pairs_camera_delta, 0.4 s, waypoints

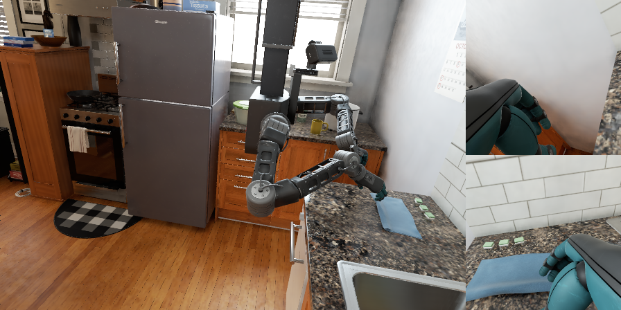R 557 143 1185, 24 52 82, 84 31 -45, 52, tips 15 13 125, 21 80 125, 4 80 125, -12 80 122. L 639 63 1475, 14 84 53, -81 41 -42, 23, tips 14 -28 124, 21 -65 126, 4 -66 125, -13 -66 122. Base. Camera 1597, 7 -92 -40

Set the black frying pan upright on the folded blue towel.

R: position x=-1 y=+0 z=+0 rotation rx=+0.0 ry=+0.0 rz=+0.0 grip=+1 index index_x=+0 index_y=+0 index_z=+0 middle middle_x=+0 middle_y=+1 middle_z=+0 ring ring_x=+0 ring_y=-1 ring_z=+0 | L: position x=-1 y=+0 z=+0 rotation rx=+0.0 ry=+0.0 rz=+0.1 grip=-1 thumb thumb_x=+0 thumb_y=+0 thumb_z=+0 index index_x=+0 index_y=-1 index_z=+0 middle middle_x=+0 middle_y=-1 middle_z=+0 ring ring_x=+0 ring_y=+0 ring_z=+0 | base forward=-18 left=+0 turn_left=+0.3
